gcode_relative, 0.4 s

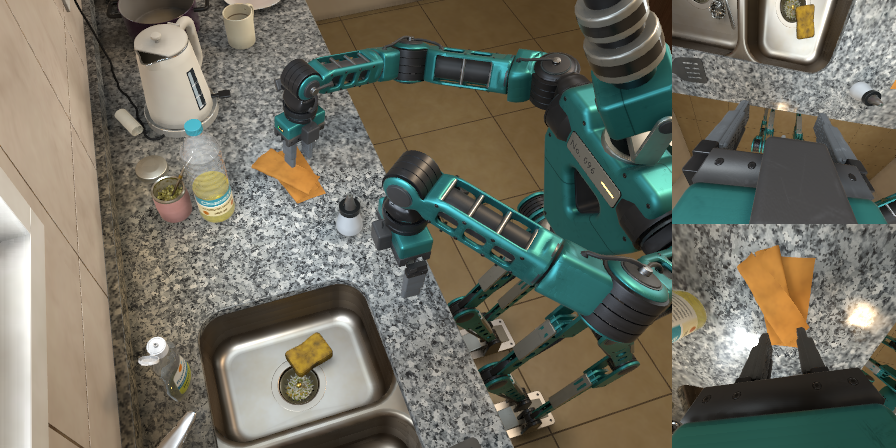R 565 -322 988, 8 -1 -100, -92 -39 -7, 36. L 497 79 1136, 0 0 -100, 0 -100 0, 94. Camera 728 509 1929, -16 -55 -82, -96 29 -1

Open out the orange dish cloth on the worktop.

T1 G91 G1 X-21.1 Y-31.5 Z-2.7 A1.6 B2.5 C-11.7 S36.0
